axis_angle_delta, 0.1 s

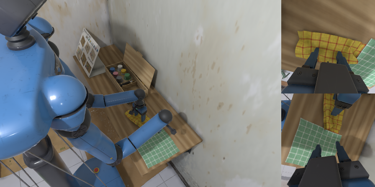R 496 -107 913, 5 36 -93, 83 50 24, 50. L 481 75 832, 0 0 -100, 22 -98 0, 60. Base. Camera 78 -659 1900, 35 62 -71, 87 -50 -1

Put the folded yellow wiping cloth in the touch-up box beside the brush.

right position: -0.1 -0.2 0.0; rotation: 0.39 0.51 -0.76 7.9
left position: 0.1 -0.1 -1.5; rotation: -0.42 -0.88 0.21 0.5
base: 0.0 0.0 0.0
